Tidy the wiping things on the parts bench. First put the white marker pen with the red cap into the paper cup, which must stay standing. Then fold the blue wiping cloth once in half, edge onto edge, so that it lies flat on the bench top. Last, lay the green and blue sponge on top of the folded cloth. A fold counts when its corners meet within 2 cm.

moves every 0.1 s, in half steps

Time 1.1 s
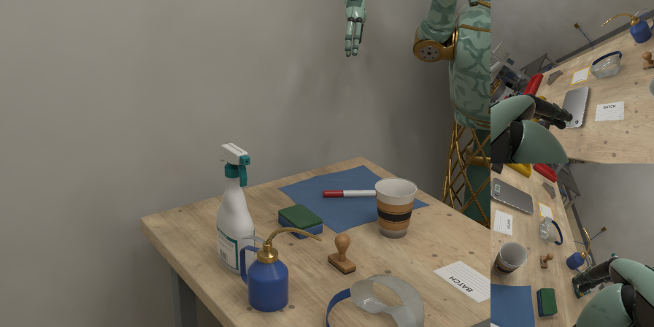C525 R560617663500600500473500404081t513490603i518589604m503590605e617578680 L630620622500600500527500596081t513510603i518411604m503411605e693584646

R503500503 L503500503
Rm500499500
Ri498500500m500484499
Ri496500500m500463488
Ri496500500m501452468
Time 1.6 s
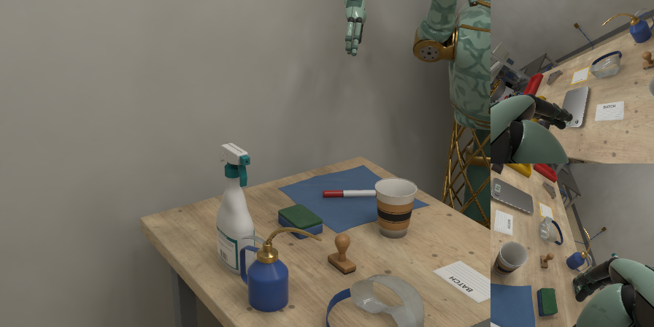C525 R560617664500600500473500404074t513490603i515589604m503564600e617578680 L630620622500600500527500596081t513510603i518411604m503411605e692584646

Ri497500500m502463463
Rm502482471
Rm501495487
Rm500498494
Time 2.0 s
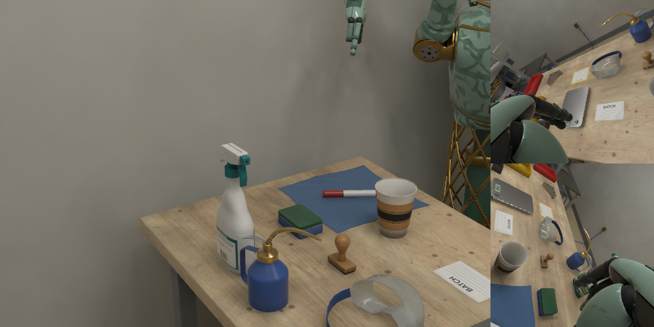C525 R560617664500600500473500404061t513490603i513589604m505537566e617578680 L630620622500600500527500596081t513510603i518411604m503411605e692584646

Rt500501500m500500496
R507516498500498500500t500509501i499492501
R511540490500496500500t500512501i500489501
R513568482500492502500t500515501i500487501 L504500501
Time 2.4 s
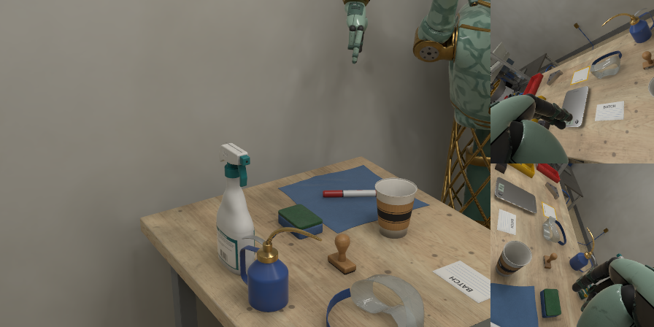C525 R561623662500600500475500403047t513499604i513580605m505537563e617578678 L630620622500600500527500596081t513510603i518411604m503411605e692584646

R518594478500488502500t500513500i500487500
R520606476500488500500t500513500i500487500
R521606474500488500500t500505500i500495500
R519606474500486500500t501515499i501486499m500500498
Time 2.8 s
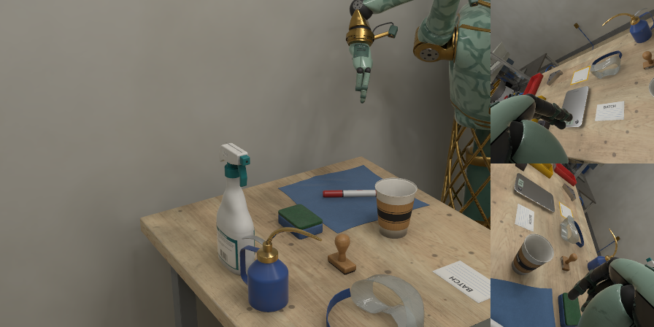C525 R565647656500600500485500401029t513511605i513568605m505537563e615582672 L630620622500600500527500596081t513510603i518411604m503411605e692584646

R520606476500486500500t500501500i500498500m500500499
R520604478500488500500t501511498i501487498m500500498
R517602480500490502500t499497500i499503500m500500501
R514598483500492502500
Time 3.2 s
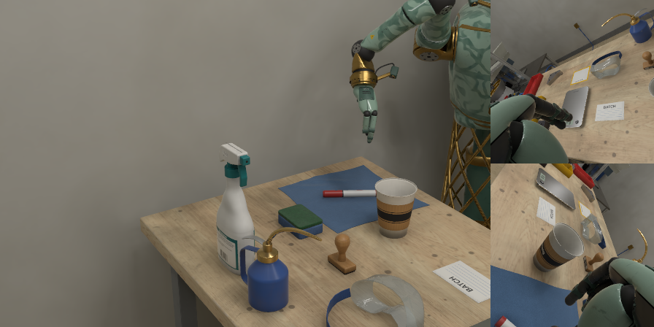C525 R568671650500600500493500400018t513518604i513560605m505537562e607590664 L630620622500600500527500596081t513510603i518411604m503411605e693584646

R511592488500494500500i499506501e462562462
R510588492500496500500e465568465
R508584494498496501500t500499500e468570470
R507572496e472560479
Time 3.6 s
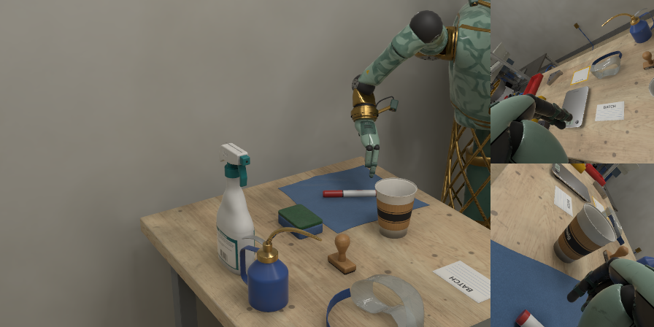C525 R570691648500600500497500400024t512514604i513565605m505537562e599605656 L630620622500600500527500596081t513510603i518411604m503411605e693584646

R507556498500498500500e481548487
R504534499
hold
R503500503
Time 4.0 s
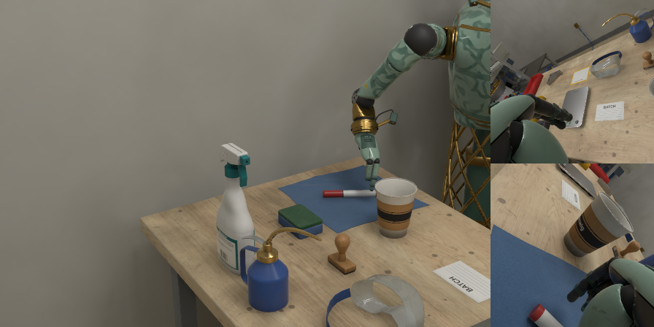C525 R570697648500600500498500400024t512514604i513565605m505537562e596611655 L630620622500600500527500596081t513510603i518411604m503411605e693584646

hold
hold
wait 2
R503498503
hold
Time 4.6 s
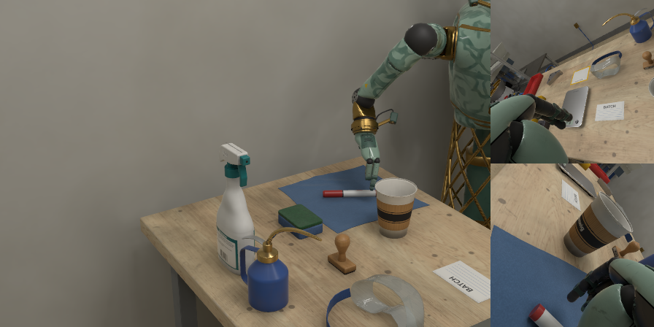C525 R570697648500600500498500400024t512514604i513565605m505537562e596611655 L630620622500600500527500596081t513510603i518411604m503411605e693584646

hold
hold
R504502501
R502506499
R501510496
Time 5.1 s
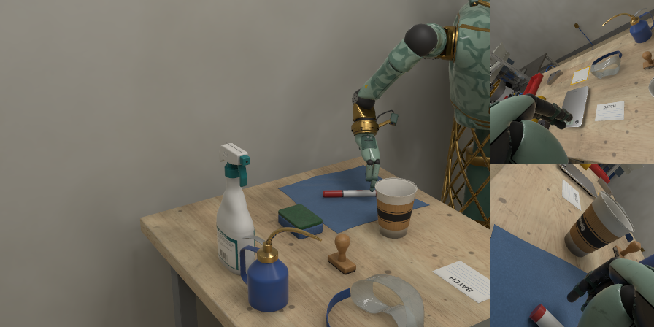C525 R570698647500600500497500400024t512514604i513565605m505537562e596612654 L630620622500600500527500596081t513510603i518411604m503411605e693584646

R502510499
R504510501
R503510503
R501510502
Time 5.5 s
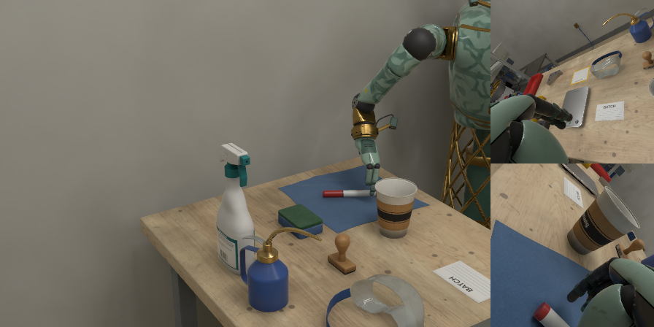C525 R570700647500600500497500400024t512514604i513565605m505537562e596614654 L630620622500600500527500596081t513510603i518411604m503411605e693584646

R502510500
R503510503
R503510503
R502510500
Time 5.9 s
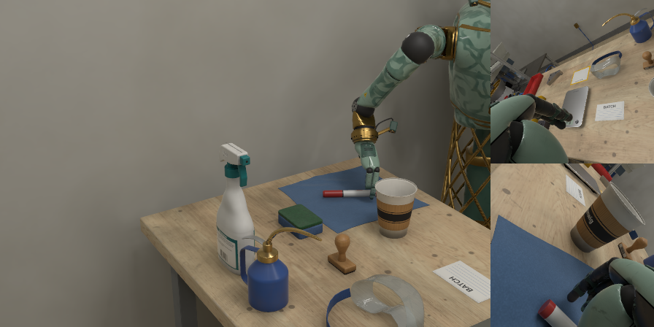C525 R570703647500600500498500400024t512514604i513565605m505537562e595616654 L630620622500600500527500596081t513510603i518411604m503411605e693584646

R501510502
R503510503
R504510501
R504510501
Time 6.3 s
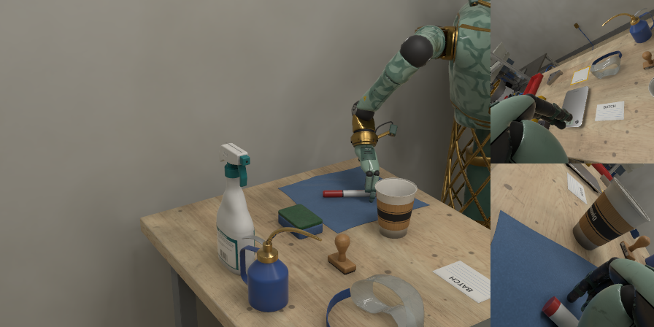C525 R570704647500600500497500400024t512514604i512564605m505537562e594618654 L630620622500600500527500596081t513510603i518411604m503411605e693584646

R503498503
hold
hold
R502500500
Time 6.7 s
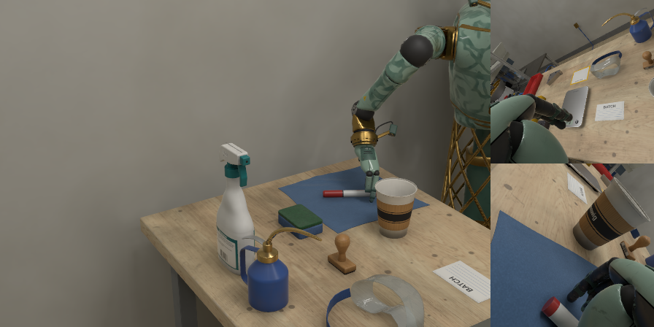C525 R570704647500600500498500400024t512514604i513564605m505537562e594618654 L630620622501600500527500596081t513510603i518411604m503411605e692584646

hold
hold
R503496503
R503492503
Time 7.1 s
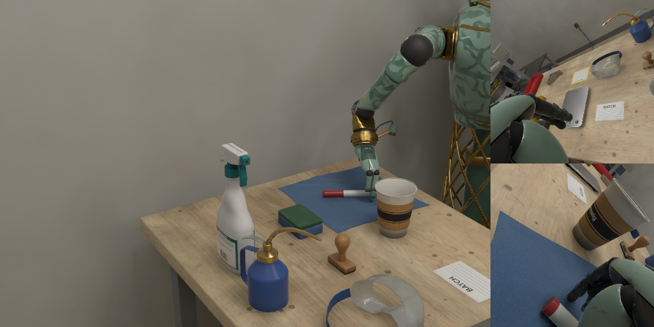C525 R570704647500600500497500400024t512514604i513564605m505537562e594617654 L630620622500600500527500596081t513510603i518411604m503411605e693584646

hold
hold
hold
Rt500505500i500495500
hold
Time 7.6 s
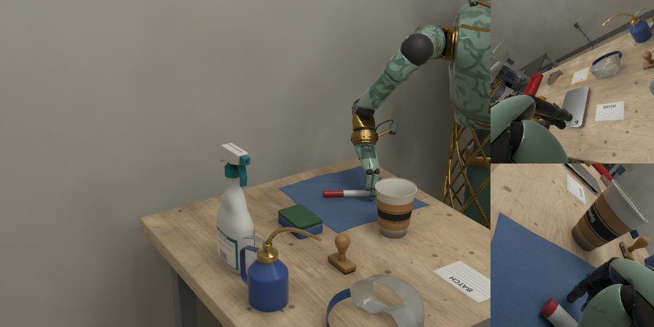C525 R570703647500600500498500400022t512516604i513562605m505537562e594617654 L630620622500600500527500596081t513510603i518411604m503411605e693584646

R502498500i500495500
Rt500504500i500495500
Rt500503500i500495500
Rt500503500i500495500
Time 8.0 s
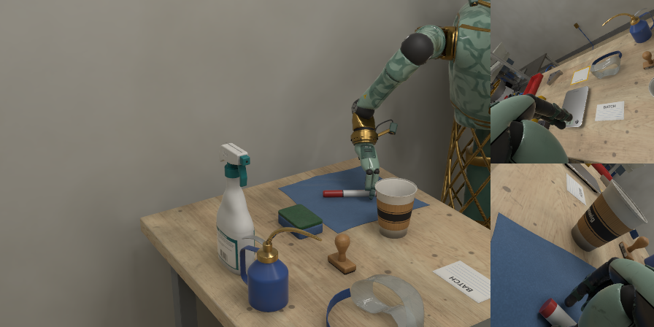C525 R570703647500600500497500400014t513520604i513557605m505537562e594617654 L630620622500600500527500596081t513510603i518411604m503411605e693584646

Rt500504500i500495500
Rt500504500i500495500
Rt500504500i500494500
Rt500504500i501494500
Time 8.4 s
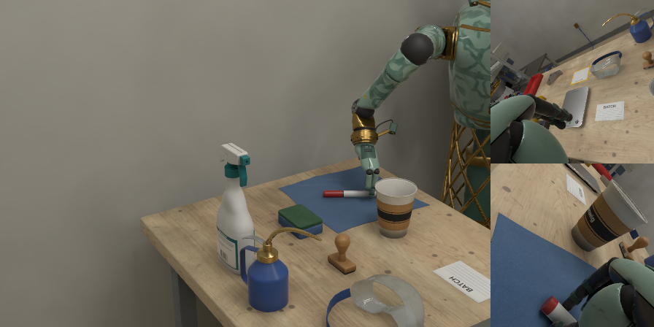C525 R570703647500600500498500400008t513524604i513551606m505537562e594617654 L630620622500600500527500596081t513510603i518411604m503411605e693584646

Rt500504500i501494500
Rt500502499i500496498
Rt500507498i501492497m500500498
Rt501513496i502487495m500500497
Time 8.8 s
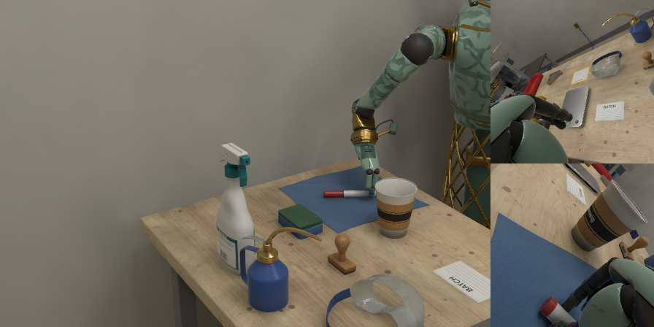C525 R570703647500600500498500400006t513524604i513549605m505537562e594617654 L630620622500600500527500596081t513510603i518411604m503411605e693584646

Rt501514496i502488495
Rt501514496i502487495m500500497
Rm500500497
Rt502514496
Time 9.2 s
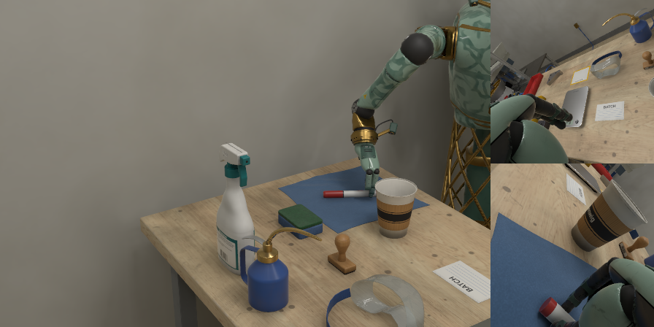C525 R570703647500600500497500400005t512525604i513548605m505537558e594617654 L630620622500600500527500596081t513510603i518411604m503411605e693584646

Rm500500497
hold
hold
Ri502488496m500500498
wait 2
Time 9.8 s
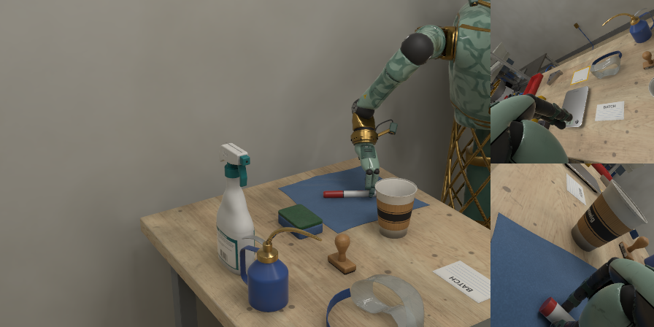C525 R570703647500600500498500400005t513525604i513548605m505537555e594617654 L630620622500600500527500596081t513510603i518411604m503411605e693584646

Rm500501498
hold
hold
R503476503499502498500
R501450502499504496500
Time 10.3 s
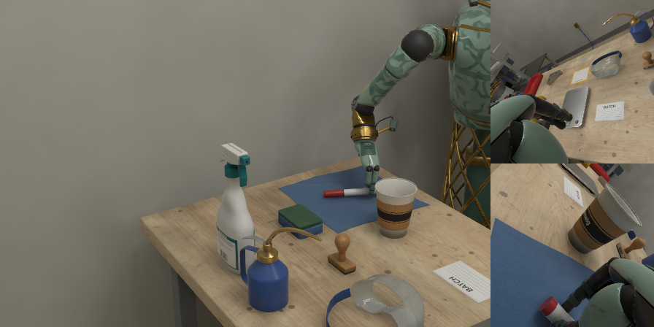C525 R570700647501600500496500400006t513525604i513548605m505538553e595615654 L630620622500600500527500596081t513510603i518411604m503411605e693584646

R502426500500506492500
R503408497499508485500
R503400486498514475500e518430529
R504400474496522466500
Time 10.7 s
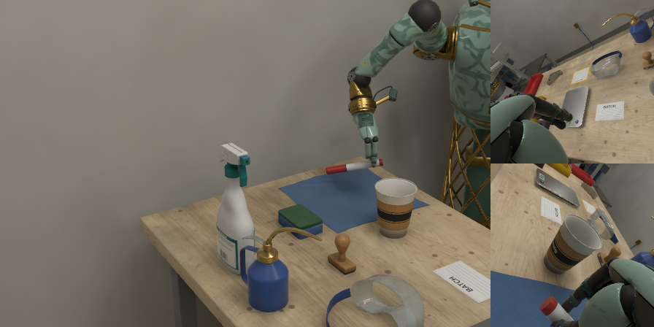C525 R571679644516599498487500401006t513525604i513548605m505538553e598599659 L630620622500600500527500596081t513510603i518411604m503411605e693584646

R507406465493526459500
R508414459490528456500
R508418457486530455500
R508420457484530455500
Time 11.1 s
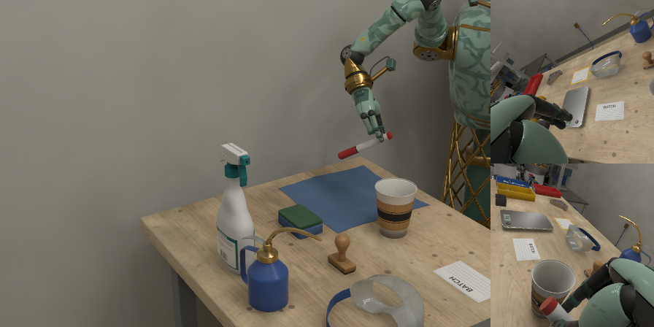C525 R573660634545587483466500406006t513525604i513548605m505538553e600589667 L630620622500600500527500596081t513510603i518411604m503411605e693584646

R511426455482528456500
R514434452479528458500
R519454441477530459500
R521476431475530461500
